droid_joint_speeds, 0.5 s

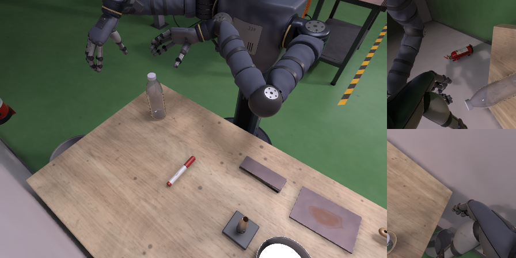R joints 90 52 -57 105 -111 98 -135, 555 -255 262, 0 0 -100, 100 0 0, 96, tips 15 -12 123, 21 106 124, 4 106 125, -13 107 122, -28 104 102. L joints 83 5 -75 129 26 -85 -5, 415 -144 237, 91 -8 -40, 10 99 2, 96, tips 15 9 124, 21 -102 125, 4 -102 125, -12 -102 122, -27 -100 105. Torso joints 679. Camera 919 393 748, -48 -40 -78, -62 78 -1

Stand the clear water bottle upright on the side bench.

done
